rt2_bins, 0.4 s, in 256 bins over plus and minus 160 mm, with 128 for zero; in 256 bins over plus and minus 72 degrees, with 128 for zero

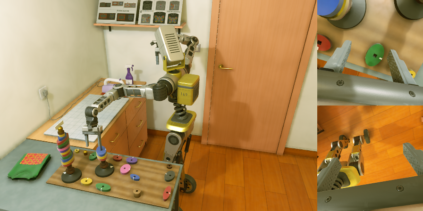R 273 -298 1256, 0 0 -100, 0 -100 0, 110. L 345 562 976, -9 25 -96, 95 30 -1, 65. Base. Camera -535 1504 1894, 37 -80 -47, -91 -41 -2

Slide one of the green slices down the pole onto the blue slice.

0 128 128 128 128 128 128 0 153 118 80 106 121 104 105 128 128 128
